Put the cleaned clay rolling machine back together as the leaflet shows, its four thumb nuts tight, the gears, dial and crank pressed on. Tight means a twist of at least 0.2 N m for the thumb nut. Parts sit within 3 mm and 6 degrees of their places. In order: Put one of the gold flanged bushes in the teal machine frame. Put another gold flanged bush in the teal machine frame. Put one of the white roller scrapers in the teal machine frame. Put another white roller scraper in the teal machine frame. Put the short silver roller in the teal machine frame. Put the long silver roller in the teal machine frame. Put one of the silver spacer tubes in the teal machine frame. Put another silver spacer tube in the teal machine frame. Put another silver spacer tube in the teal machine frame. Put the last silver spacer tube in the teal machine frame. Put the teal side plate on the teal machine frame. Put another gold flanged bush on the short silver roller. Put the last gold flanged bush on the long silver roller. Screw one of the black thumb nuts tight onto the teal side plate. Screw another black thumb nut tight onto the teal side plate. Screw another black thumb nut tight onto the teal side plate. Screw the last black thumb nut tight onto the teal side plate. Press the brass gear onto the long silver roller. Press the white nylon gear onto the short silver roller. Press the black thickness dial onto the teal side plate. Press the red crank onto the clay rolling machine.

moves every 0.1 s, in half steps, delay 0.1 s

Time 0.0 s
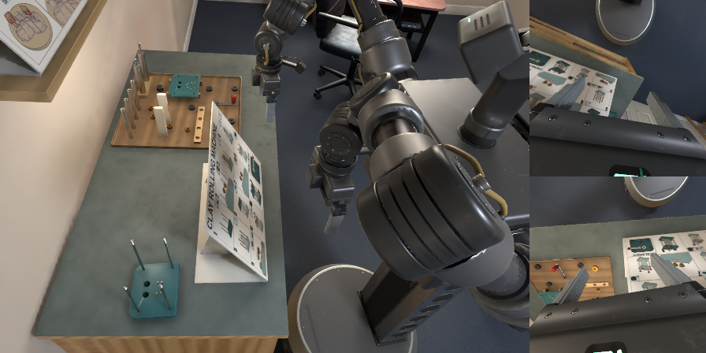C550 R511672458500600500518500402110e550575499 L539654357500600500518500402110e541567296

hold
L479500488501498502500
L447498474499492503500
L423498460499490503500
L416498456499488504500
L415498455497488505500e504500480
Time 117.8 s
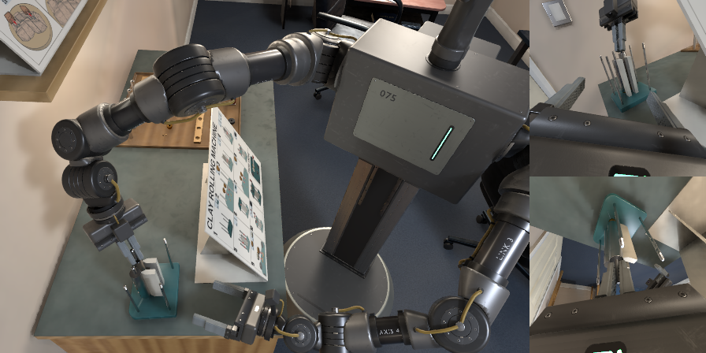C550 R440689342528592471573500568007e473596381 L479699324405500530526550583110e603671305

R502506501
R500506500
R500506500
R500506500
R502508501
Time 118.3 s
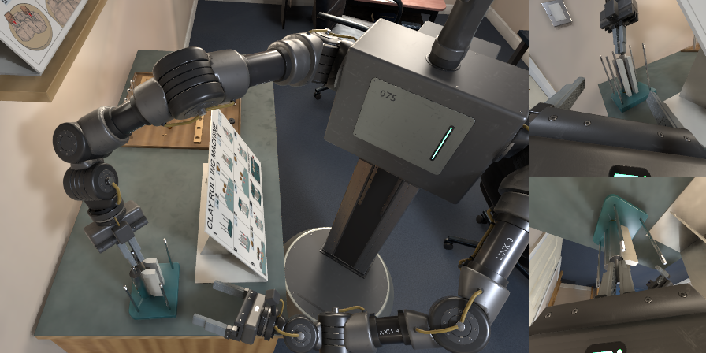C550 R440691342528592471573500568007e473597381 L479699324405500530526550583110e603671305

R502508501
hold
hold
hold
R500502500500500500515
R500500500500500500512
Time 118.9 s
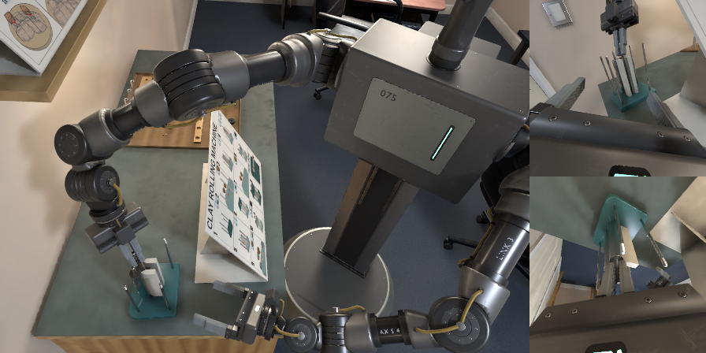C550 R440692342527592470573500568007e473598380 L479699324405500530526550583110e603671305

hold
R500498500
R500488500
R502476501
R501454503
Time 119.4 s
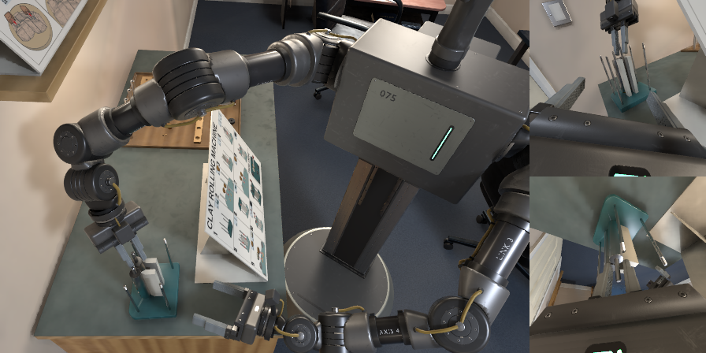C550 R440690342527592470573500568019e473598380 L479699324405500531526550583110e603671305

R501438507500498500500
R504440530503490503500
R509456559506478507500
R509478578508470508500
R507494584509468510500
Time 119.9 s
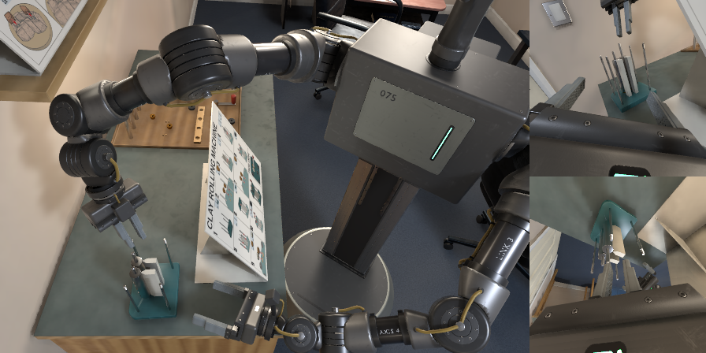C550 R441678350527593475566501575019e476587381 L479699324405500531526550583110e603671305

R504504580507466510500e516488488
R502508575505464509504e509488495
R500510570503462508500
R499510567503464508500e503498497
R500508564501464507500
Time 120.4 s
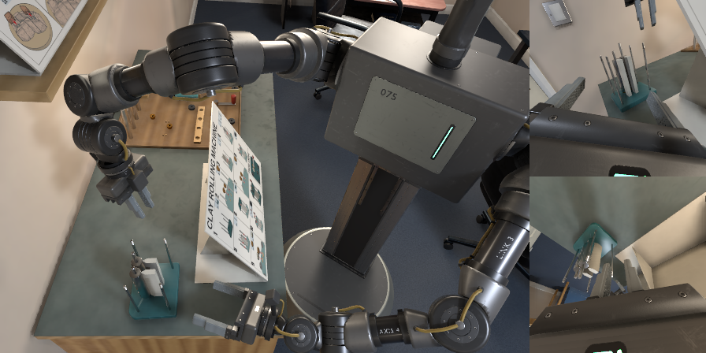C550 R442679369525596487539502592023e480584379 L479699324405500530526550583110e603670305

R499508561501464507500e503498499
R499510563501464507500
R498508560501464507500
R498508560501464507500
R498508560500462509504e502504496
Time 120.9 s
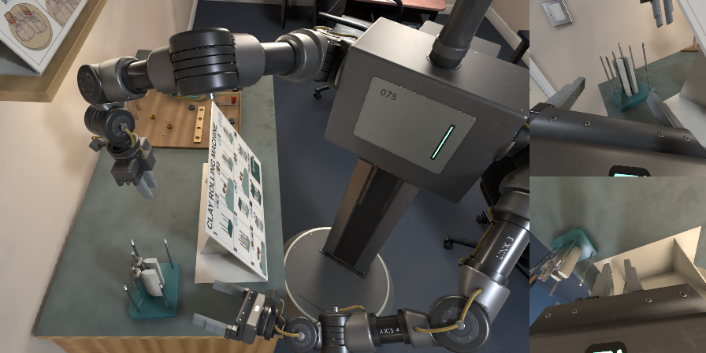C550 R441681385521598495508503600023e480585378 L479699324405500531526550583110e603670305

R499508561499464508500
R499508563501464507500
R497510562501464507500
R495510561501464507500
R492510562499464506500
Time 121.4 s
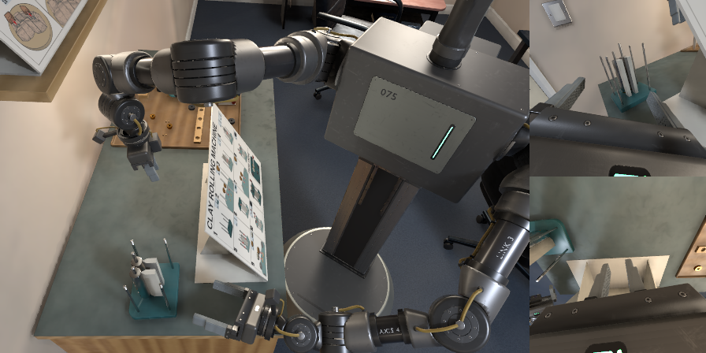C550 R441684401516599501475503597027e480588377 L479699324405500531526550583110e603670305

R490510563499464506500
R487510564499464506500
R484508565499464506500
R479508567499464506500
R475508568499462506500
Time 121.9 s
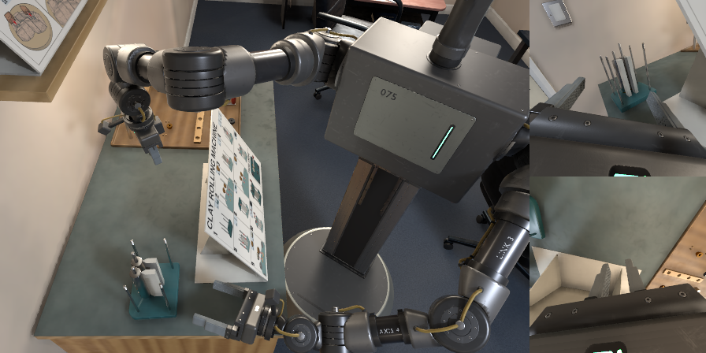C550 R437686417509599504446502584027e476593379 L479699324405500531526550583110e603670305

R470508568498464504500
R463506569498464504500
R455504572498464504500e454502560
R452504575497464503500e453488573
R449504576497464501500
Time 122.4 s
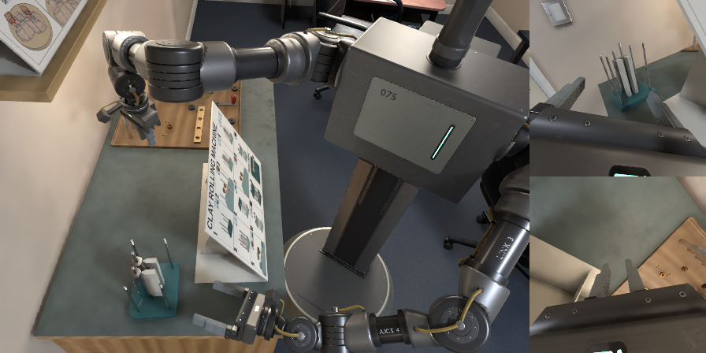C550 R427688435504600504421501562027e465597389 L479699324405500530526550583110e603670305

R447506575497464503500
R448508573497464503500
R448506573497464503500
R447504575498462504500
R446502577497462503500e470508592
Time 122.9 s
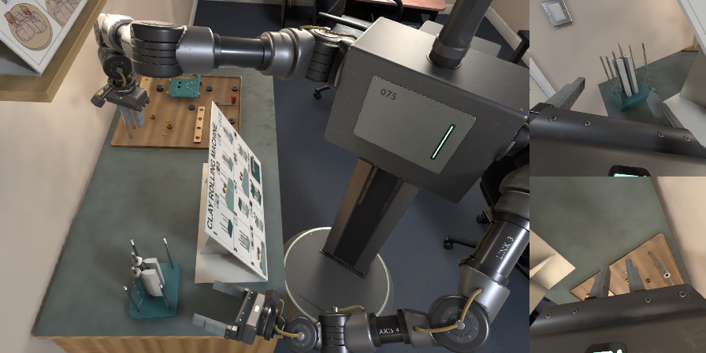C550 R414689455502600502406501533027e454599410 L479699324405500530526550583110e603670305

R446504577497464501500e476496603
R447504575497466503500
R453508567497468503500
R461512555498474504500
R477518532499484502500
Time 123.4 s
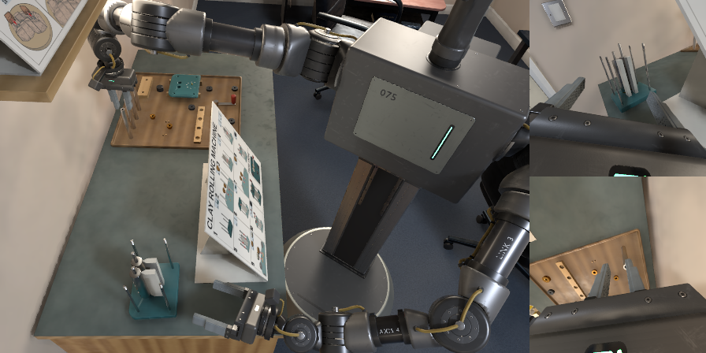C550 R401691473500600500400500503027e447601435 L479699324405500531526550582110e603670305

R491520511
hold
hold
hold
R500500500
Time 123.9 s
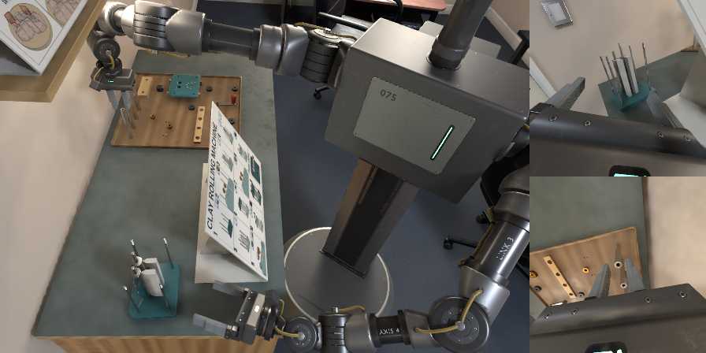C550 R398694476500600500400500498027e446605442 L479699324405500530526550583110e603670305

R500502500
R500506500
R502510501
R503520499
R503530499
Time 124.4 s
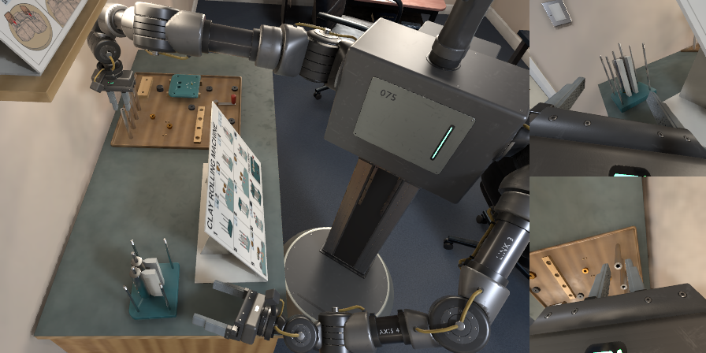C550 R398696476500600500400500498027e446606442 L479699324405500530526550583110e603671305

R500534500
R500534500
R500526500
R500516500
hold
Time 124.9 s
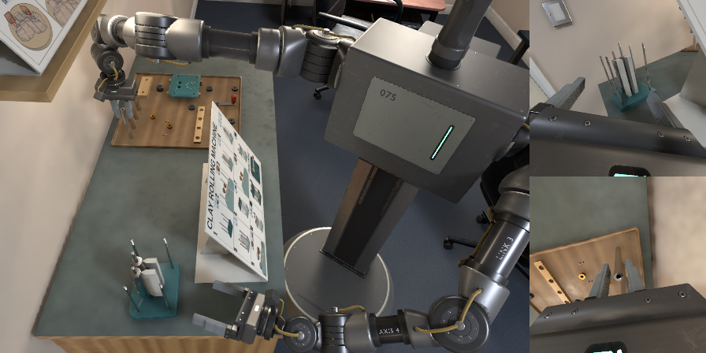C550 R399704476500600500400500498027e446611443 L479699324405500531526550583110e603670305

hold
hold
R503500499500500500473
hold
hold
R500498500
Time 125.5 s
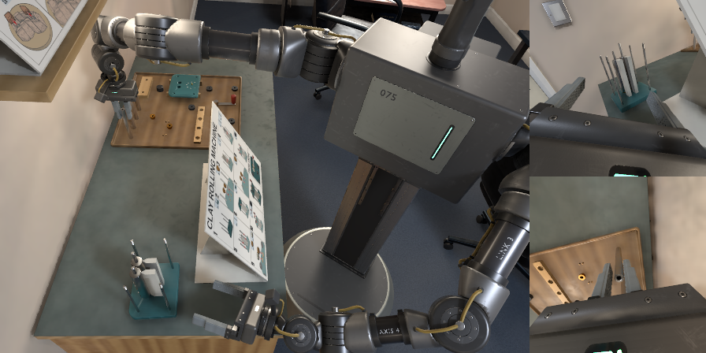C550 R399704476500600500400500498014e446612442 L479699324405500530526550583110e603670305

hold
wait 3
R500490500
R500476500
R503454499
R507438494
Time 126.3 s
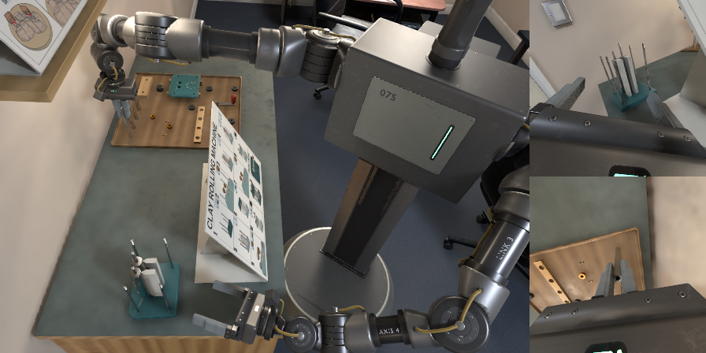C550 R398702476500600500400500498013e446611442 L479699324405500531526550583110e603670305

R526438476e509448454
R549450458
R564468445e519456408
R570480439e523460408
R576488437
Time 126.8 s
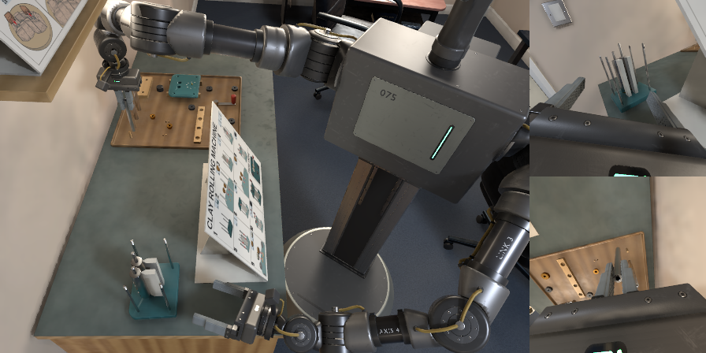C550 R407689469499600500400499498013e449599428 L479699324405500531526550583110e603671305

R578490438
R576492437e533484414
R574490436
R574490436
R572488436
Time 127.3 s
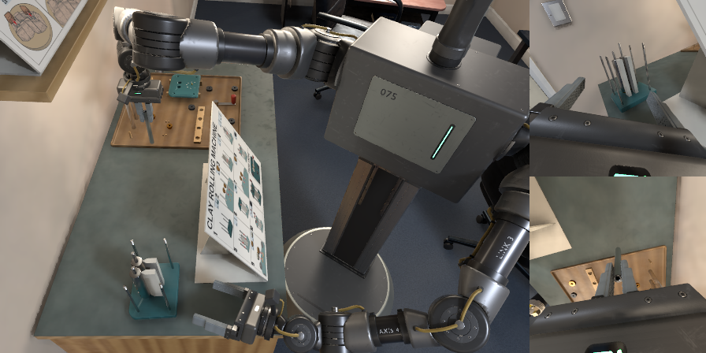C550 R426687453499600500400499498013e457593406 L479699324405500531526550583110e603670305

R566484431
R556480426
R545474422
R536468418e565468437
R524464415
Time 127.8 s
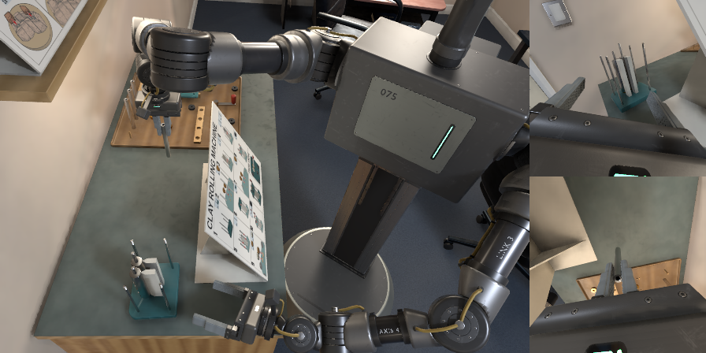C550 R441682435499600500400499498013e470589386 L479699324405500531526550583110e603670305

R517462416
R514462414
R512462413
R512460413e567470466
R512458413e567452481
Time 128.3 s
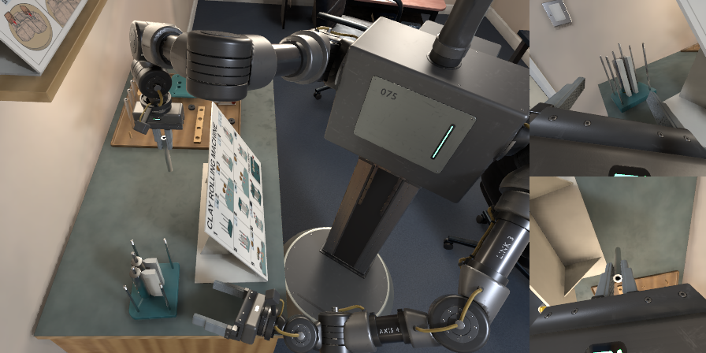C550 R446672413500600500400500498013e488582373 L479699324405500531526550583110e603670305

R512460413
R512460413e560466487
R513462410
R513464410
R514472408e542470499
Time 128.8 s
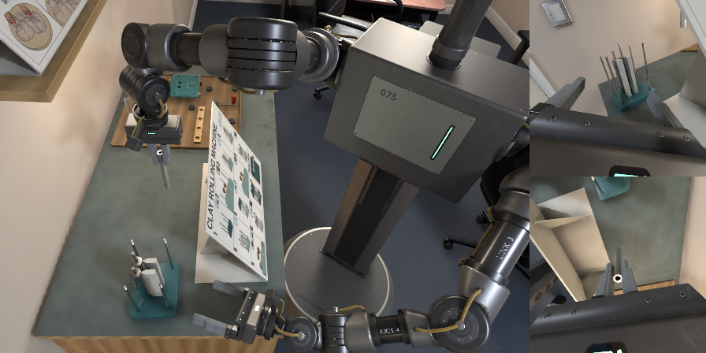C550 R449662390500600500400500498013e504573368 L479699324405500531526550583110e603671305

R512480409
R509486406
R509494406
R510498404e511504494
R510500402
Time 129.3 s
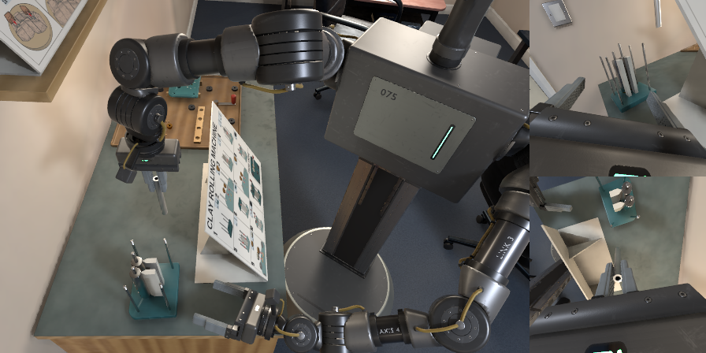C550 R452657366500600500400500498013e513570367 L479699324405500530526550583110e603670305

R509500406
R509500406
R507500405
R509502406
R509508414
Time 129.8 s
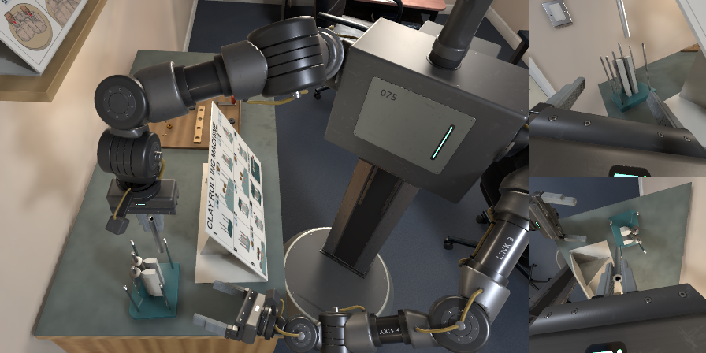C550 R455657341500600500400500498013e511573365 L479699324405500530526550583110e603670305

R508512432
R504518462
R501520487
R500514500
hold
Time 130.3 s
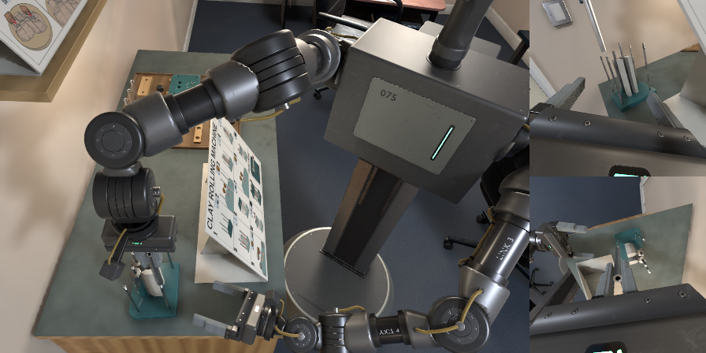C550 R456661327500600500400500498013e507578364 L479699324405500530526550583110e603670305

hold
R500500500
hold
R499502502
R497502503
R497504501
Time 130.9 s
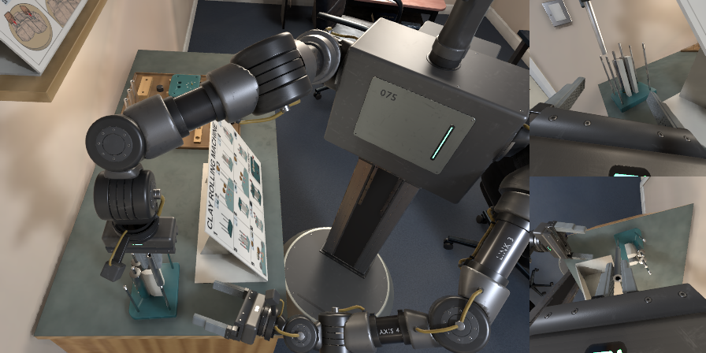C550 R456662327500600500400500498013e507579364 L479699324405500530526550583110e603670305

R499506502
R500508500
R500508500
R500510500
R500512500
